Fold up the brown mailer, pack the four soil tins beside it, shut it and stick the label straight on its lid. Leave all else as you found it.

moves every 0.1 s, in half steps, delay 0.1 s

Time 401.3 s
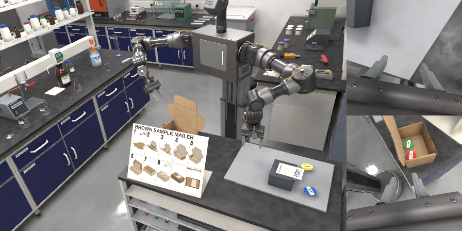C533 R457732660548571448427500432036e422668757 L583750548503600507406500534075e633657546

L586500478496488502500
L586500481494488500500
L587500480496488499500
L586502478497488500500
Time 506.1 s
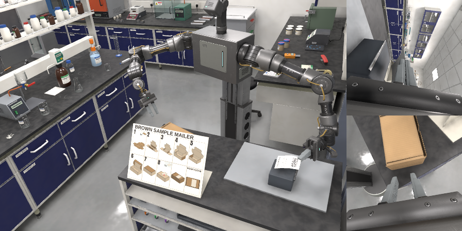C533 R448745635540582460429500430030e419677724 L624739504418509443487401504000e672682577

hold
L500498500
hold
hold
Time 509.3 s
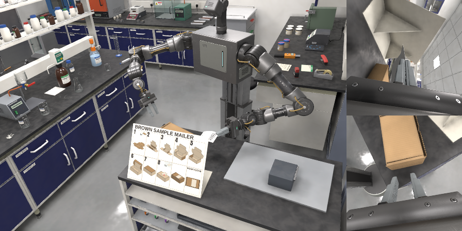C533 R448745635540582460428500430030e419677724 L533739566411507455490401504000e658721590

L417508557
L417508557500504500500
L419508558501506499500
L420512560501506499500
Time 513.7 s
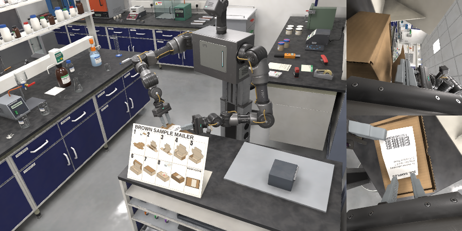C533 R467752614526593474429500430030e429677688 L487749599405498469497401513000e615751612

R508508494 L500510500496500496500
R508508494 L500510500
R507506495 L500508500497500497500
R506504497 L499506501
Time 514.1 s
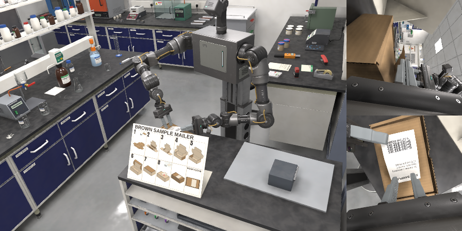C533 R469754612526593474429500430030e430678687 L487752599405500469495401515000e615751612

R503504497 L500504500499500499500
hold
hold
hold
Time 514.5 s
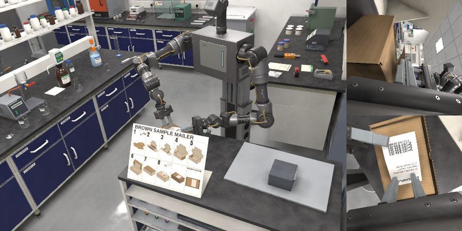C533 R470755612526593474429500430030e431678686 L487753599405500469494402517000e615751612

hold
hold
R501498501
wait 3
R500502500
R500504500
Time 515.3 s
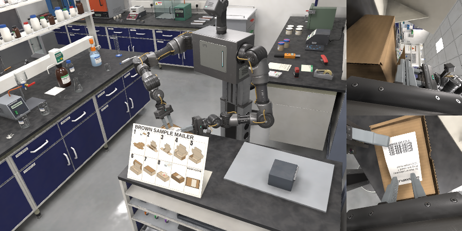C533 R470755612526593474429500430030e431678686 L487753599405500469494402516000e615751612

R500506497501500499500
R500506497
R500506497503500497500
R500506497
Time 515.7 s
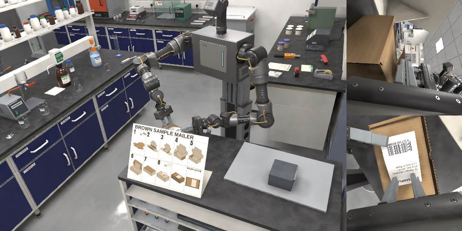C533 R470756612527593474429501430030e431679685 L487753599405500469494402516000e615751612

R500506497
R499506499501500499500
R500506500
R500506500
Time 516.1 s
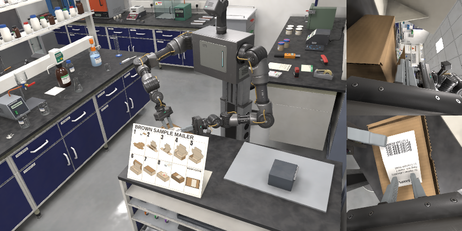C533 R470757611528593476429503430030e432680685 L487753599405500469494402516000e615751612

R500506500
R500506500
R500506500
R500506500
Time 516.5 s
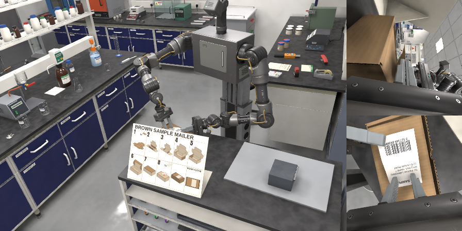C533 R469758611528593476429503430030e432680684 L487753599405500469494402516000e615751612

R500508500 L500500500
R500500500
hold
hold
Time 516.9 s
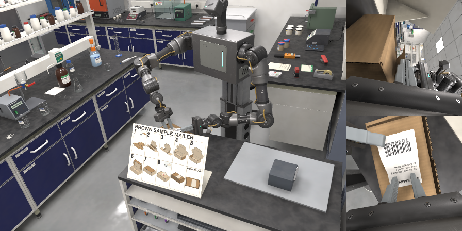C533 R469759611528593476429503430030e432681684 L487753600405500469494402517000e615751612

hold
hold
hold
hold
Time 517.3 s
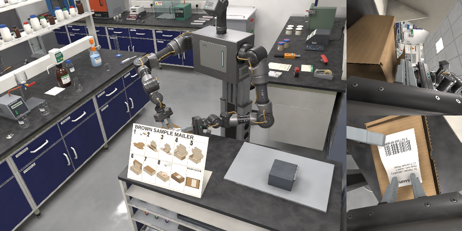C533 R469759611528593476429503430030e432681684 L487753599405500469494402517000e615751612

R500502500
R500504500
hold
hold
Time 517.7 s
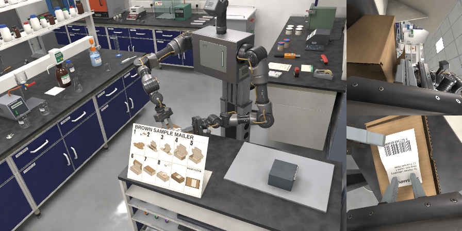C533 R469759611528593476429503430030e432681684 L487753600405500469494402517000e615751612

hold
R500504500
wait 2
L501500499500500500510
R499506501
R500504500
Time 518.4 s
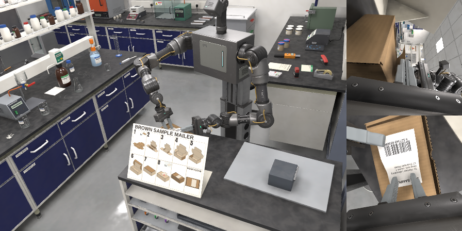C533 R469759611528593476429504430030e432681684 L487753599405501469494402517004e615751612

hold
R500504500 L499500501
hold
L501500501
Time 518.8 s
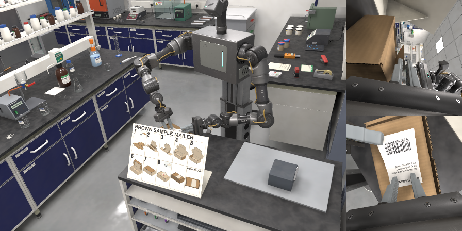C533 R469759611528593476429503430030e432681684 L487753599405500469494402517010e615751612

L503500500
L507500501
L509498503
L510498504
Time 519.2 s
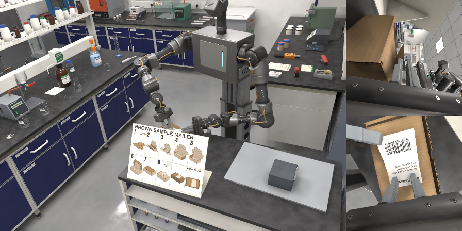C533 R469759611528593476429503430030e432681684 L487753600405501469494402517010e615751612

L511498502
L511498502
L511500502
L510500504
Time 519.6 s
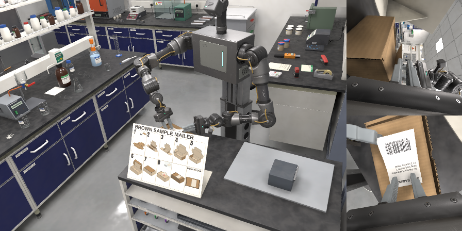C533 R469759611528593476429503430030e432681684 L490752600405500469494402517010e618751612

L510498504
L510498504
L510498504
R500506500 L511500502501500499500
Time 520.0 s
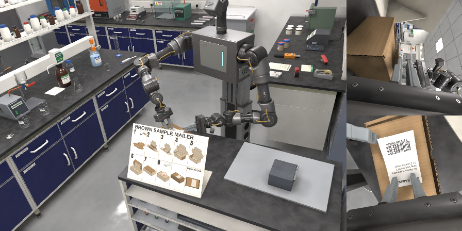C533 R469759611528593476429503430030e432681684 L492752601405501469494402517010e620750613

L511500500504500498500
R500504500 L511500500506500497500
L511502497507498495500
L510504493510498493500
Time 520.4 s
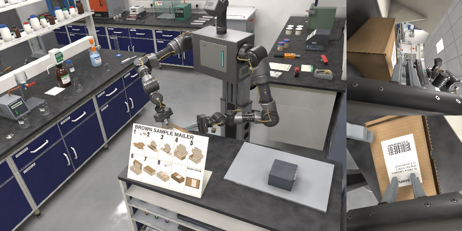C533 R469759611528593476429503430030e432681684 L495752602405502469493401514010e622750613

L507504490512498492500
L505504488514498491500
R500506500 L505504488514498491500
L507504490514498491500
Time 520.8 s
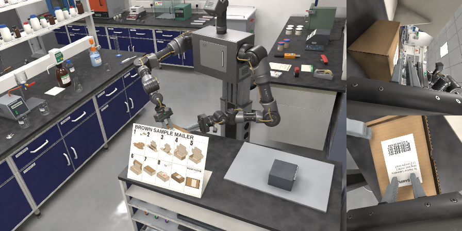C533 R469759611528593476429503430030e432681684 L496753600406510468487401506010e624749612

L507504490514498491500
R500504500 L504504490514498491500
L504504490511500491500
L503504491508500494500
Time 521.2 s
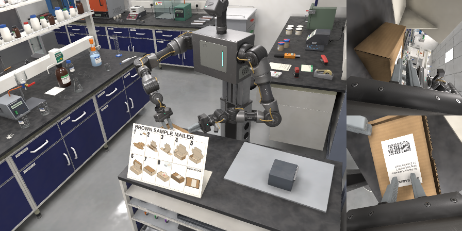C533 R469759611528593476429503430030e432681684 L498753598407519468481402496010e624748610

L503502494507500495500
hold
hold
R500506500
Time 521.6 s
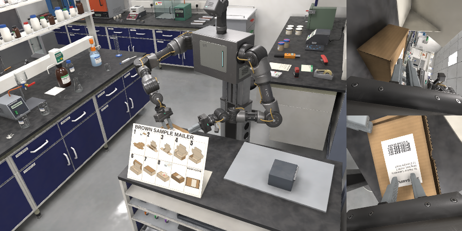C533 R469759611528593476429503430030e432681684 L498754597408524469477403491010e624748608

hold
R500504500
L500502500
L500504500
L500506500
L500506500
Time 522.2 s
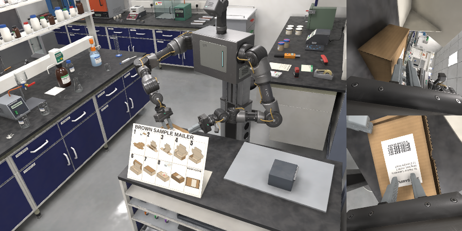C533 R469759611528593476429503430030e432681684 L498754597408524469477403492010e625748608

R500506500 L500508500
L500508500
R500504500 L499506499
L499506499
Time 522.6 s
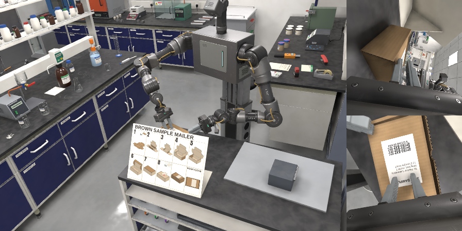C533 R469759611528593476429503430030e432681684 L498756597408524469477403492010e625748608

L499506499
L500508500
R500506500 L500500500
hold
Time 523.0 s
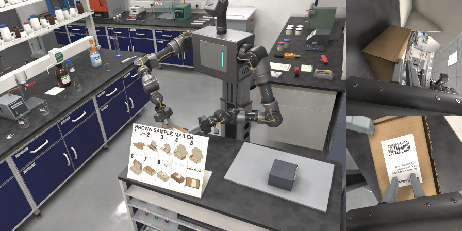C533 R469759611528593476429503430030e432681684 L498756597408523469478403492009e625748608

hold
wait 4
L500504500
L500506500
R500504500 L500508500
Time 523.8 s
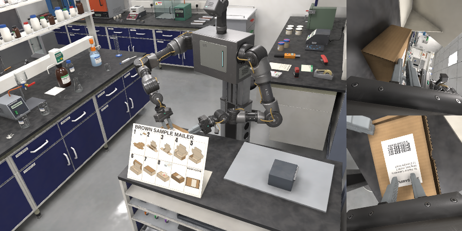C533 R469759611528593476429503430030e432681684 L498756597408524469478403492009e625748608

L499508499
L499508499
R500506500
L499508499
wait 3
R501506499 L499510499
R503506497
R507506493
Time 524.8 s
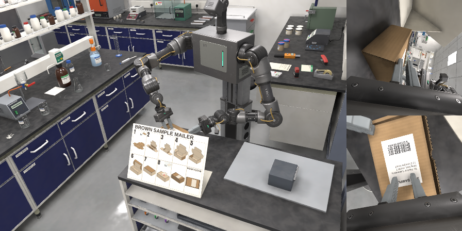C533 R469759611528593476429503430030e432681684 L498756597408523469479403492009e625748608

R510506490
R512506487
R514504485
R513504482
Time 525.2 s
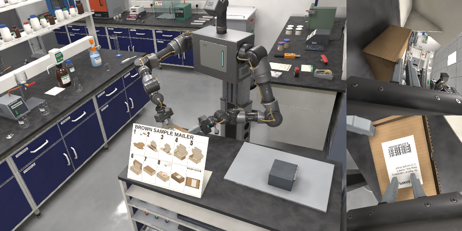C533 R471759610528593476429504430030e433681683 L498756597408523469479403492008e625748608

R512504484
R511506485
R511504485
R512504484
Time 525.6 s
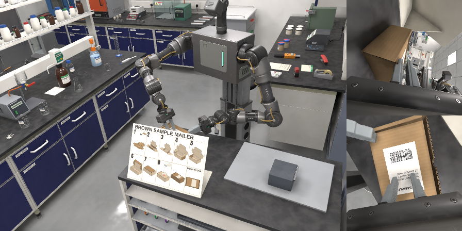C533 R473759608528593476429503430030e435681680 L498756597408523469479403492009e625748608

R512504484
R512504487
R512504487
R509504487
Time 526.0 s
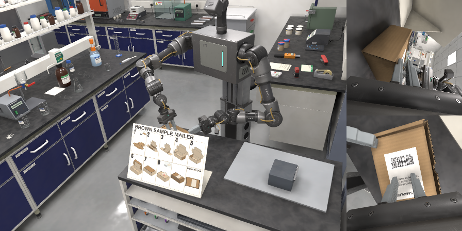C533 R475759605528593476429504430030e437681678 L498756597408523469479403492009e625748608

R508506488
R505504491
R505506491
hold
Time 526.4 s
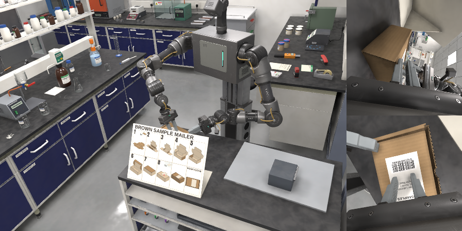C533 R477759604528593476429504430030e438682676 L498756597408523469479403492009e625748608

hold
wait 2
R501506496
R503506494
R505506491
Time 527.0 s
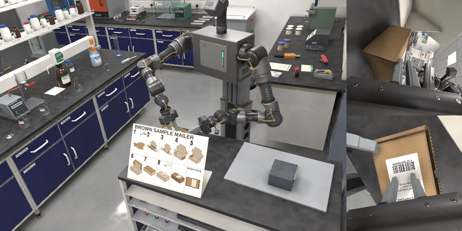C533 R477759603528593476429504430030e438682676 L498756597408523469479403492009e625748608

R508506488
R511506485
R512506484
R512506484
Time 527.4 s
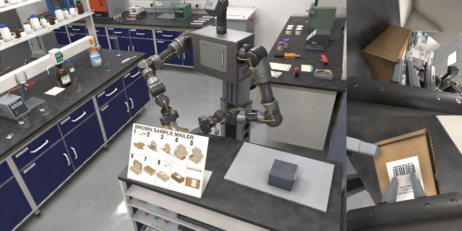C533 R479759601528593476429503430030e439682674 L498756597408523469479403492009e625748608

R512506484
R512506484
R512506484500500497500
R512506484
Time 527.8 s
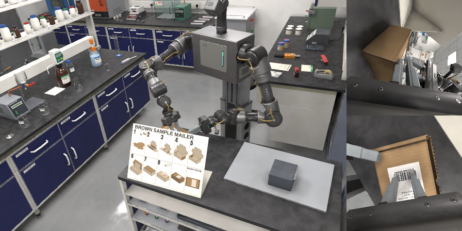C533 R481759599528593476429504430030e442682671 L498756597408523469479403492009e625748608

R512504484
R512506484
R512506484
R511506485
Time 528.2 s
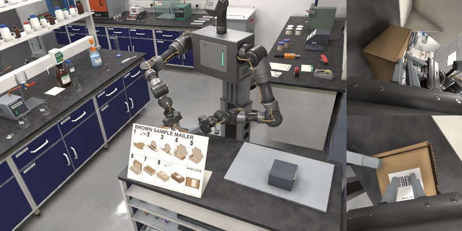C533 R483759596528593476429504430030e444682669 L498756597408523469479403492009e625748608

R511506485
R511506485501500499500
R512506487
R510506490
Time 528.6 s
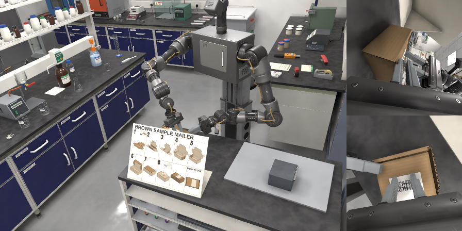C533 R486759594528593477428504430030e446682667 L498756597408523469479403492009e625748608

R504506493
hold
hold
hold
R500506497500500497506
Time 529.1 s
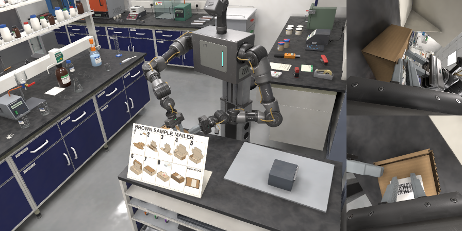C533 R486759593528593477429504430030e447682665 L498756597408523469479403492009e625748608

R499508499
R494508500500500500514
R489508503
R482508505500500500504
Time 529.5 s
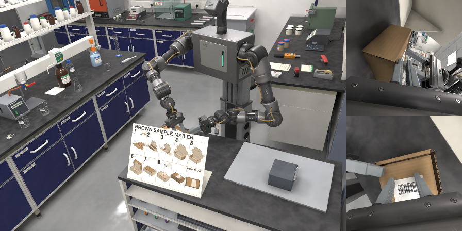C533 R487759594529593476429504430045e447682666 L498756597408523469479403492009e625748608

R478510512
R475508515
R475508518
R475508518
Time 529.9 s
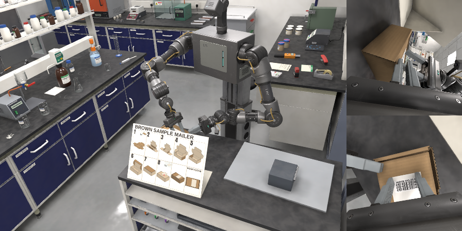C533 R484759595530592475429504429050e444683669 L498756597408523469479403492009e625748608

R475510518
R474510519503502503505
R475510521
R475510521
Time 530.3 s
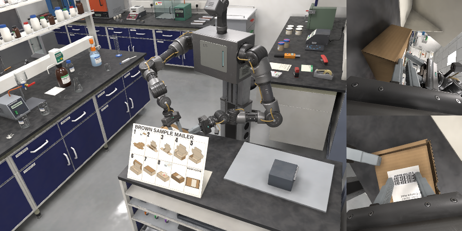C533 R481759598529592475429503430054e442683671 L498756597408523469479403492008e625748608

R475510521
R475510521504500501497
R475510521 L500510497
R475510521
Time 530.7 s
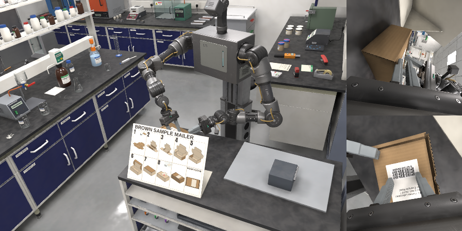C533 R479759601530592475429504430052e439683675 L498756597408522469479403492008e625748608

R474510522
R475510521
R477510519
R475512521
